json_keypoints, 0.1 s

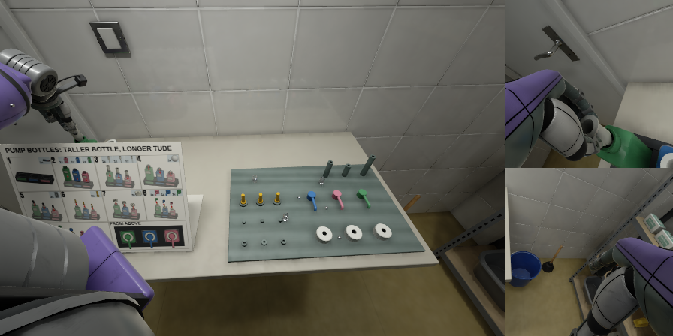R 439 -399 409, 0 0 -100, 100 0 0, 96, tips 15 -12 123, 21 106 124, 4 106 125, -13 107 122. L 207 795 208, -4 6 -100, -5 -100 -6, 17, tips 15 -30 124, 24 -63 125, 6 -61 125, -10 -41 59. Base. Head 37 46. Camera 135 49 555, 56 42 -72, 60 -80 0
{"right": {"points": [438.8, -399.2, 528.5, 380.9, -399.2, 408.5, 496.9, -399.2, 408.6], "thumb": [15.0, -12.0, 123.1], "index": [21.1, 105.6, 124.2], "middle": [4.0, 106.2, 125.3], "ring": [-12.5, 106.7, 121.6]}, "left": {"points": [212.6, 788.2, 328.0, 206.4, 776.9, 207.3, 208.3, 813.9, 209.4], "thumb": [15.4, -30.2, 124.1], "index": [23.5, -63.4, 125.0], "middle": [6.3, -61.2, 124.9], "ring": [-9.8, -41.3, 59.2]}, "base": [0.0, 0.0, 0.000], "head": [0.648, 0.797]}

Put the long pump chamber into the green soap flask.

{"right": {"points": [438.5, -399.6, 528.3, 380.6, -399.6, 408.3, 496.6, -399.6, 408.3]}, "left": {"points": [211.6, 787.4, 313.6, 205.5, 784.2, 193.3, 208.7, 806.1, 194.6], "thumb": [15.5, -34.5, 123.2], "index": [23.4, -61.5, 124.5], "middle": [6.2, -58.0, 124.5], "ring": [-9.9, -41.3, 59.1]}}
